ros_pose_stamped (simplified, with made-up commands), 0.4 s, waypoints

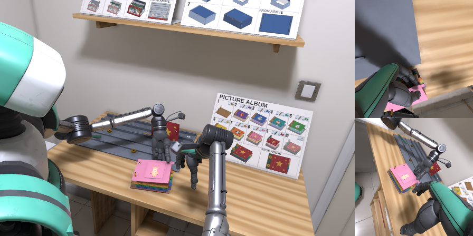R 481 19 168, -1 -2 -100, 6 100 -2, 86, tips 16 -4 124, 24 97 126, 6 97 125, -10 41 66, -21 39 60. L 512 219 67, -23 -94 -26, -14 -23 96, 8, tips 15 -35 124, 24 -58 126, 6 -59 125, -10 -43 56, -22 -42 51. Base. Camera 147 -502 679, 42 78 -45, 89 -44 8
right_pose: {position: {x: 0.4814, y: 0.0193, z: 0.1676}, orientation: {x: -0.029, y: -1.000, z: 0.009, w: 0.004}}
right_gripper: {position: 0.0858}
right_thumb: {thumb_x: 0.0155, thumb_y: -0.0036, thumb_z: 0.1244}
right_index: {index_x: 0.0237, index_y: 0.0969, index_z: 0.1255}
right_middle: {middle_x: 0.0061, middle_y: 0.0975, middle_z: 0.1253}
right_ring: {ring_x: -0.0097, ring_y: 0.0407, ring_z: 0.0658}
right_little: {little_x: -0.0214, little_y: 0.0389, little_z: 0.0596}
left_pose: {position: {x: 0.5119, y: 0.2187, z: 0.0670}, orientation: {x: 0.784, y: -0.128, z: -0.050, w: 0.605}}
left_gripper: {position: 0.0084}
left_thumb: {thumb_x: 0.0154, thumb_y: -0.0350, thumb_z: 0.1242}
left_index: {index_x: 0.0238, index_y: -0.0579, index_z: 0.1255}
left_middle: {middle_x: 0.0060, middle_y: -0.0588, middle_z: 0.1246}
left_ring: {ring_x: -0.0099, ring_y: -0.0430, ring_z: 0.0560}
left_little: {little_x: -0.0220, little_y: -0.0420, little_z: 0.0508}
base: {forward: 0.0000, left: 0.0000, turn_left: 0.000}

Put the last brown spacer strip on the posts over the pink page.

right_gripper: {position: 0.0855}
right_thumb: {thumb_x: 0.0155, thumb_y: -0.0035, thumb_z: 0.1244}
right_index: {index_x: 0.0237, index_y: 0.0971, index_z: 0.1255}
right_middle: {middle_x: 0.0060, middle_y: 0.0976, middle_z: 0.1253}
right_ring: {ring_x: -0.0098, ring_y: 0.0408, ring_z: 0.0659}
right_little: {little_x: -0.0209, little_y: 0.0392, little_z: 0.0597}
left_pose: {position: {x: 0.5235, y: 0.2357, z: 0.0823}, orientation: {x: 0.830, y: -0.112, z: -0.056, w: 0.543}}
left_gripper: {position: 0.0087}
left_thumb: {thumb_x: 0.0148, thumb_y: -0.0347, thumb_z: 0.1242}
left_index: {index_x: 0.0239, index_y: -0.0583, index_z: 0.1257}
left_middle: {middle_x: 0.0060, middle_y: -0.0586, middle_z: 0.1246}
left_ring: {ring_x: -0.0100, ring_y: -0.0432, ring_z: 0.0559}
left_little: {little_x: -0.0214, little_y: -0.0416, little_z: 0.0511}
base: {forward: 0.0000, left: 0.0001, turn_left: 0.000}
